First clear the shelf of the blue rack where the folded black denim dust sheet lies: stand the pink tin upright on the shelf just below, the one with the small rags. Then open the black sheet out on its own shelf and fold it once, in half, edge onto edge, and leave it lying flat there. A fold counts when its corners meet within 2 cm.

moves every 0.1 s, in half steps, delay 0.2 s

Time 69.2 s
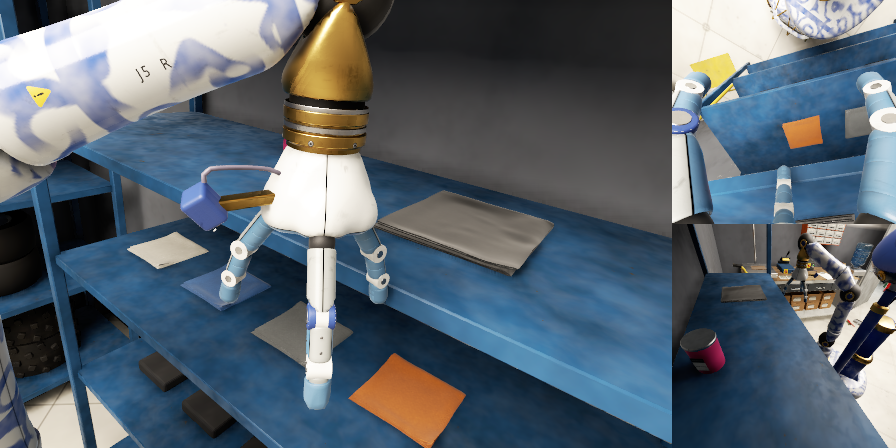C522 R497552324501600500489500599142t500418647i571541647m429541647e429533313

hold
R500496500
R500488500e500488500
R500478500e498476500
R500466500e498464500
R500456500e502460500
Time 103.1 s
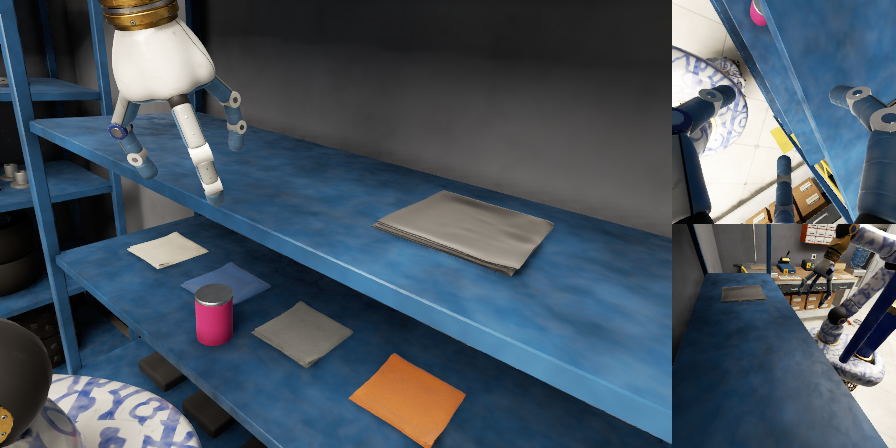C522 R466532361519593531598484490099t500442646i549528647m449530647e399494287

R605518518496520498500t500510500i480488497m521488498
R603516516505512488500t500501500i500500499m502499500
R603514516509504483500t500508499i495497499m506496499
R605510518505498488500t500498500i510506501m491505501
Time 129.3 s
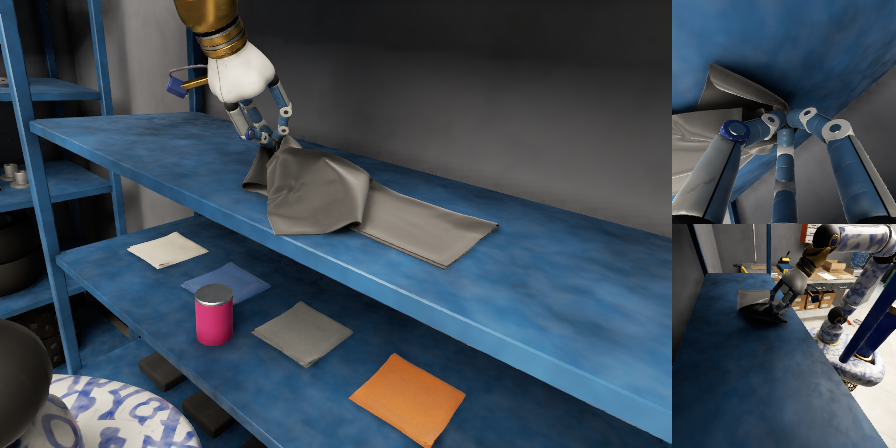C522 R475533413532585543539447576001t500494647i508506647m493507647e420484316

R495520566484500505500
R499520564484502503500
R503520558484502501500
R506520551484502499500
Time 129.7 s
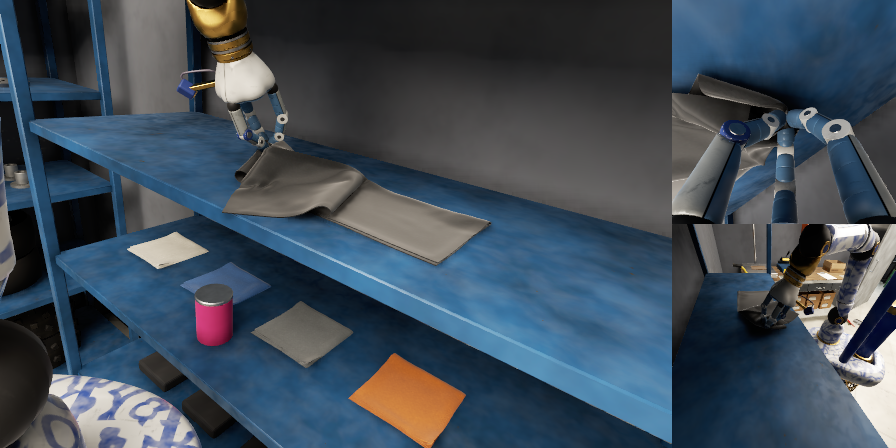C522 R473538426528591531542459581001t500494647i508506647m493507647e444486329

R507516541486502497500
R504510524492502497500
hold
hold
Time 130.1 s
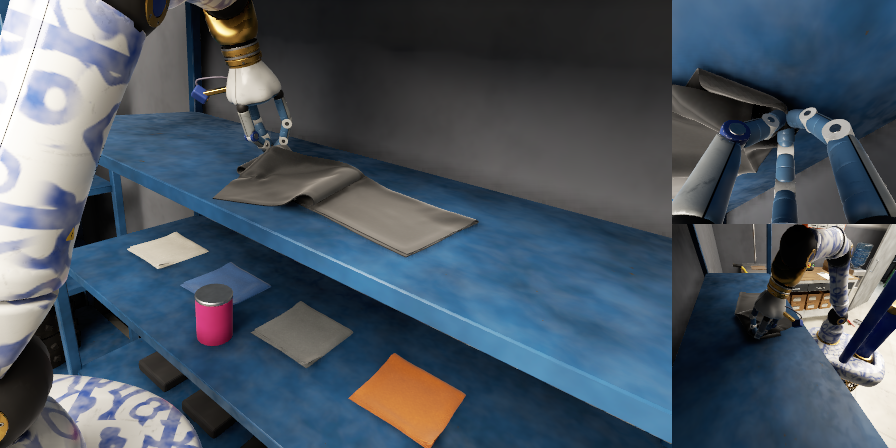C522 R474541436530593520544468584001t500494647i508506647m493507647e454493343

hold
R502500500
hold
hold
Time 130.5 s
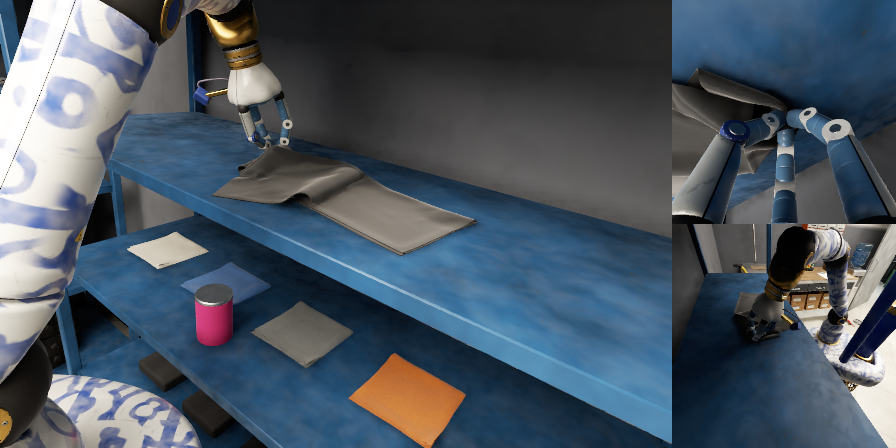C522 R474542436530593520544468584001t500494647i508506647m493507647e454493343

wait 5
Rt500530477i465478466m534478466
Rt500512489i482488484m518487484
Rt500489498i505501497m495501497
Rt500482500i514506500m486506500
Rt500480501i516508501m483508501
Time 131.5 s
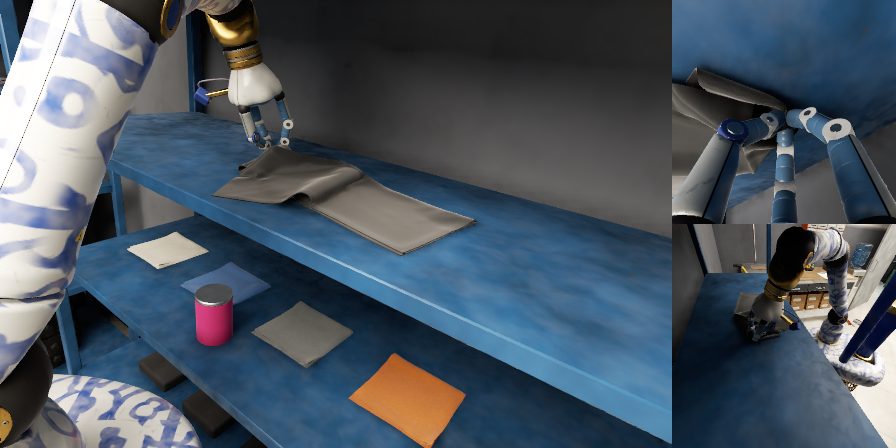C522 R474542436530593520544468584003t500491646i508505645m492505645e454493343

Rt500487501i512507502m487507502
Rt500496500i505503501m495503501
Rt500501500i500501500
Rt500503499i496498499m504498499
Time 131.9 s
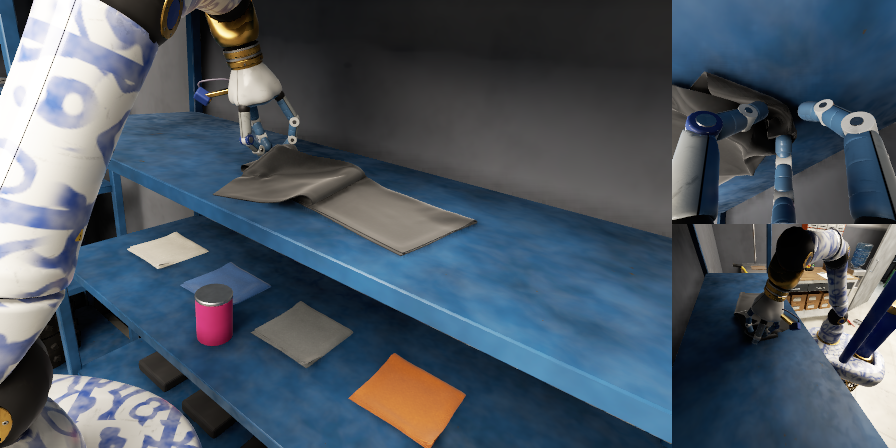C522 R474542436530593520544468584036t500473647i523513646m478513646e454493343

Rt500507497i491495496m509495496
Rt500510496i487493494m513493494
Rt500507498i492495497m508495497
Rt500502500i498499500m502499500
Ri502501502m498501502
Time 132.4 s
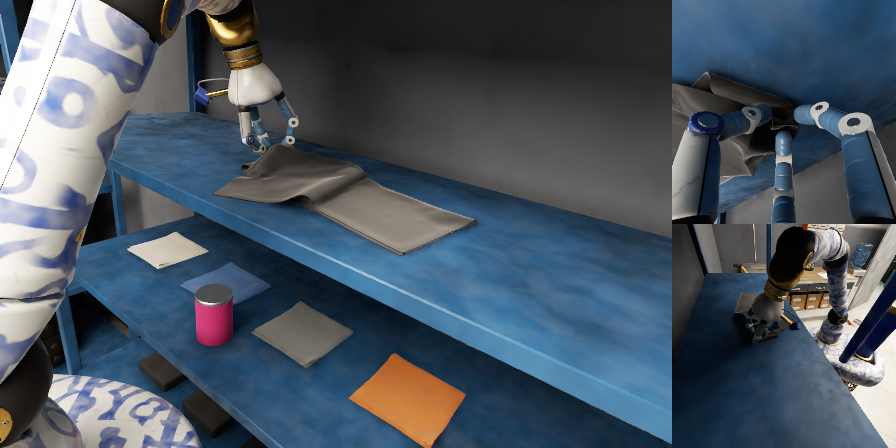C522 R474542436530593520544468584016t500482643i513508642m487507642e454493343

Rt500498502i503502503m497502503
Rt500498502i503502502m497502502
Ri503501502
Rm498501501
R489496509t500499500i502501501m498501501
R474492524t500495501i505503501m494503501
R465478531507500492500t500491501i509505501m491505501
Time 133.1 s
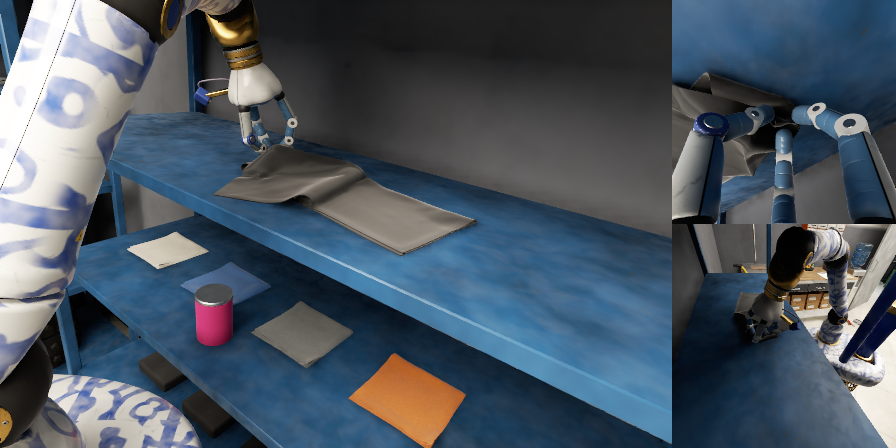C522 R474542436530593520544468584021t500480646i516509645m485509645e454493344

R464460525517500483500t500491501i509505501m491505501
R469452510531506484500
R476458496544514495500i503502500
R485470489547520512500
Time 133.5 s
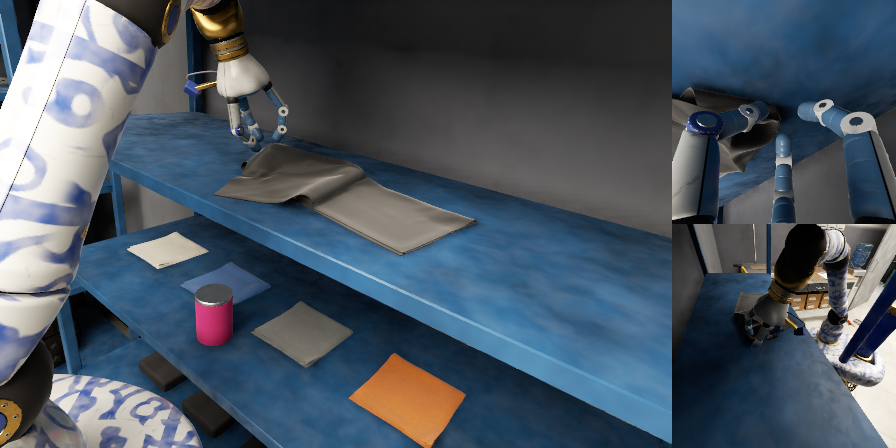C522 R468536442537589527542458581040t500472647i524514647m476514647e449491343

R487476483546524526500
R487480481544528533500
R488478479541532535500
R488478479539534535500
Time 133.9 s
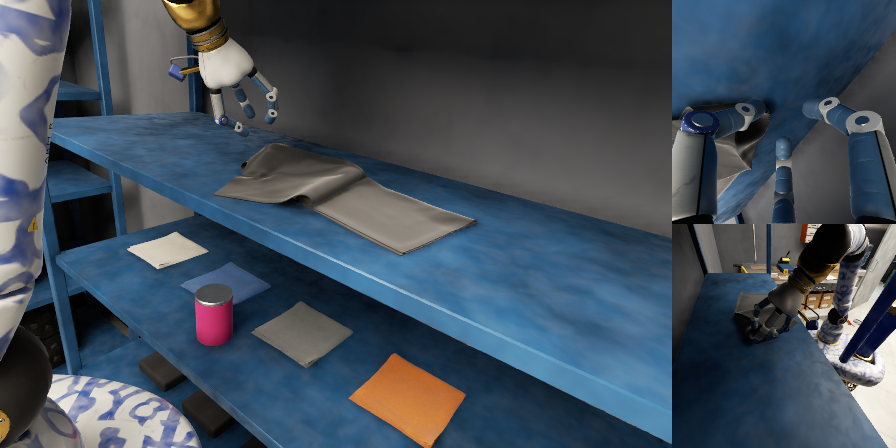C522 R464530440534580549558441556043t500470647i526515647m475515647e437485327

R486478479535534535500
R487480481530532530500
R489484485522526522500
R495492492513518513500
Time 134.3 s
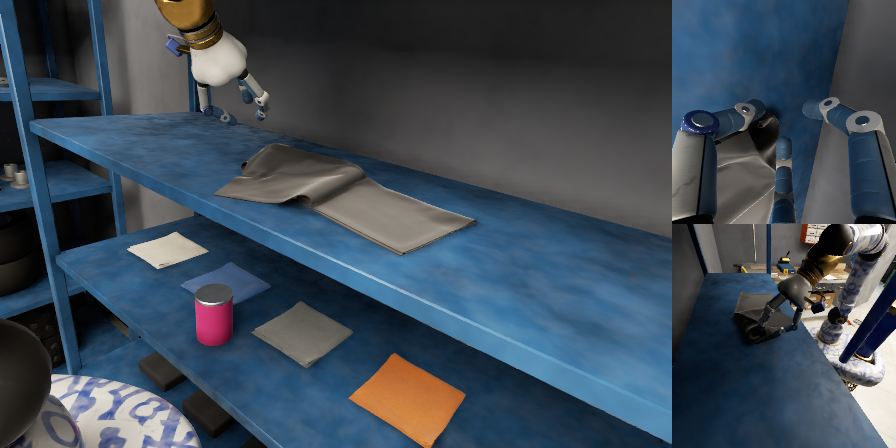C522 R461525436528572563582448522043t500470647i526515647m475515647e424484317

R498498498506508506500
hold
hold
R502502496498498500500t500501500i499500500
